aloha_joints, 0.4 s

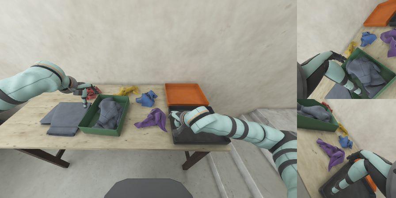R joints 47 54 -50 138 71 -107 99, 387 -130 981, 0 0 -100, 97 26 0, 81, tips 13 -10 103, 18 89 104, 3 90 105. L joints 50 80 -31 122 96 -90 72, 462 279 1092, -2 0 -100, -99 14 2, 81, tips 13 10 103, 18 -89 104, 3 -90 105. Torso joints 294. Base. Head 0 40. Camera 115 0 1430, 72 0 -70, 0 -100 0
[0.871, 1.399, -0.544, 2.137, 1.675, -1.568, 1.257, 1.00, 0.013, 0.010, 0.103, 0.018, -0.089, 0.104, 0.003, -0.090, 0.105, 0.824, 0.950, -0.868, 2.403, 1.238, -1.866, 1.727, 1.00, 0.013, -0.010, 0.103, 0.018, 0.089, 0.104, 0.003, 0.090, 0.105, 0.294, 0.000, 0.000, 0.000, 0.000, 0.699]

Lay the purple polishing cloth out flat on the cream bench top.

[0.955, 1.328, -0.684, 2.196, 1.575, -1.511, 1.276, 1.00, 0.013, 0.010, 0.103, 0.018, -0.089, 0.104, 0.003, -0.090, 0.105, 0.828, 0.952, -0.866, 2.407, 1.244, -1.869, 1.731, 1.00, 0.013, -0.010, 0.103, 0.018, 0.089, 0.104, 0.003, 0.089, 0.105, 0.293, 0.000, 0.000, 0.000, -0.001, 0.699]
